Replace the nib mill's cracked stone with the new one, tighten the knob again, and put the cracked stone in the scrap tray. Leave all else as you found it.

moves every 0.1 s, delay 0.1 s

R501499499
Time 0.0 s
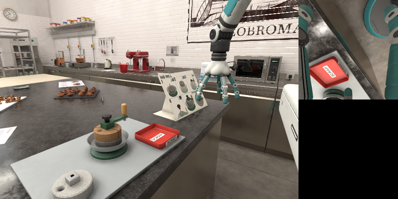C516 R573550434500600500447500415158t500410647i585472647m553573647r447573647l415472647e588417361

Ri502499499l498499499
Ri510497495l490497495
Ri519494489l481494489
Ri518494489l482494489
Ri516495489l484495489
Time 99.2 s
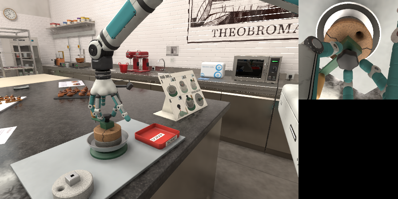C516 R457564412500600501415501447042t500471647i607465634m517523647r483523646l388464630e531450364

R502499500500530500500
R502499501500530500500
R501499501500530501500
R501499500500530501500
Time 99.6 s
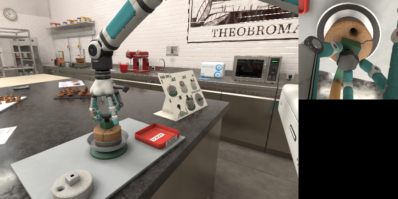C516 R457564412501600501400501491042t500471647i607465634m517523647r483523646l388464630e531451364

R502499500500529500500
R502499500500529500500
R501499500500530500500
R501499500500530500500
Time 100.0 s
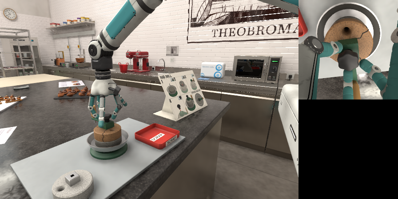C516 R457564412501600501407501536042t500471647i607465634m517523647r483523646l388464630e531451364

R501499500500530500500
R502499500500530500500
R502499500500530500500
R502499500500529500500
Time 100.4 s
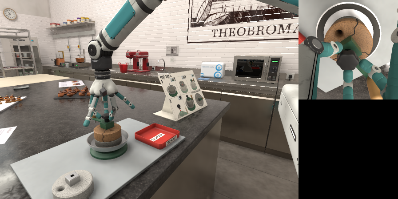C516 R457564412501600500433501574042t500471647i607465634m517523647r483523646l388464630e531451364

R502499500500529500500
R502499500500530501500
R501499500500530501500
R501499500500530500500
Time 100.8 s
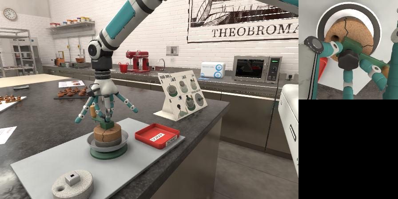C516 R457564412501600500473500596042t500471647i607465634m517523647r483523646l388464630e531451364

R501499500500530500500
R502499500500529500500
R502499500500529500500
R502499500500530500500
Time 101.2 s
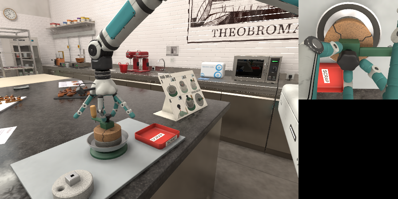C516 R457564412501600500518500598042t500471647i607465634m517523647r483523646l388464630e531451365

R501499500500530501500
R501499500500530501500
R502499500500530500500
R502499501500527500500
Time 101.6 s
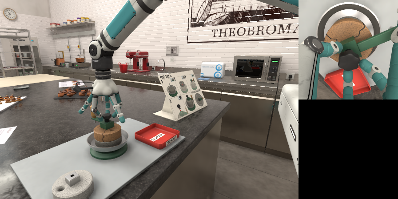C516 R457564412500600499561500580042t500471647i607465634m517523647r483523646l388464630e531451365

R501499501500515500500
hold
hold
hold
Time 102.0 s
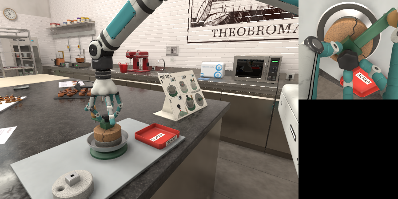C516 R457564412500600499575500567042t500471647i607465634m517523647r483523646l388464630e531451365

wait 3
Rt500502500i506498495m499498500r501499500
Rt500505500m497496500r503496500
Rm497496500
Rt500505500m497496500r503496500
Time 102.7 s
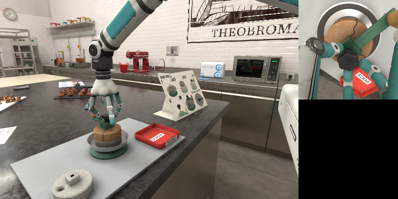C516 R457564412500600499575500567035t500475647i611464631m515521647r485521647l388464630e531451365

Rt500505500r503496500
Rt500501499m499498499r501499499
Rt500504498i500500499m497496498r502497498l501500501
Rt500506497i497501503m496494497r504495497l506502505
Rt500507497i494502505m496494497
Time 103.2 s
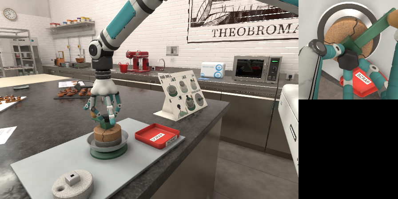C516 R457564412500600499575500567032t500476647i610464632m514520647r485519647l388464630e531451365

Ri494502505m496494497l506502505
Ri494502505l506502505
Ri494502504l506502505
Ri496502503l506502504
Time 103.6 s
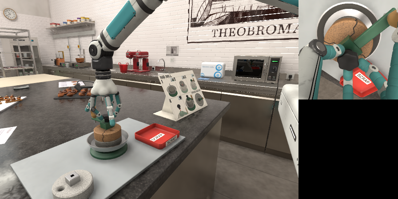C516 R457564412500600499575500567031t500477646i603466637m514519647r486519646l396466637e531451365

Rl506502504
Rl506502504
Rl507502504
hold
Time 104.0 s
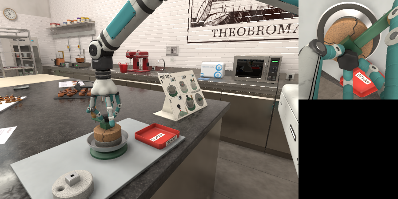C516 R457564412500600499574500567031t500477646i598468642m514519647r486519646l403468641e531451365

hold
R501498500500497500500l503501501
R501498500500483500500
R501499499500468501500l503501501
